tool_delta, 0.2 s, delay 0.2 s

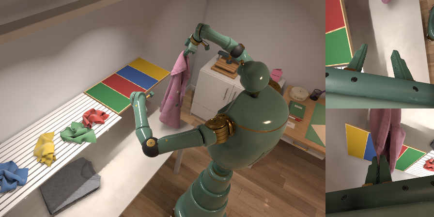R 199 771 1272, -34 91 26, -10 24 -97, 3. L -50 1011 1001, 8 87 50, 46 41 -79, 50. Base. Camera 2302, 5 70 71, 100 -8 0

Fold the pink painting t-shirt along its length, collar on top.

R501499499500500500502 L502500500500500500500 B486537570
